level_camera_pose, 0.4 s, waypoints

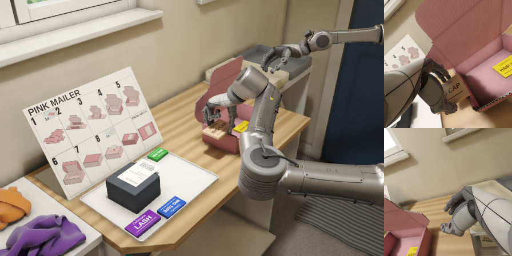R 314 605 1457, -64 62 -46, -59 0 81, 32, tips 15 26 134, 25 75 135, 6 74 136, -11 75 131. L 96 673 1118, -2 100 1, 77 3 -63, 65, tips 12 -9 134, 26 -90 135, 7 -90 135, -12 -46 60. Base. Camera 1591, 0 52 85, 100 0 0
R578651614436562454441500581032t500500500i500500500m500500500r500500500 L524668529498600501577503437065t500500500i500500500m500500500r500500500 B500500500

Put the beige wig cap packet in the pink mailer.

L537670547499600501573502431050t501488500i499506500m500506499r500500501
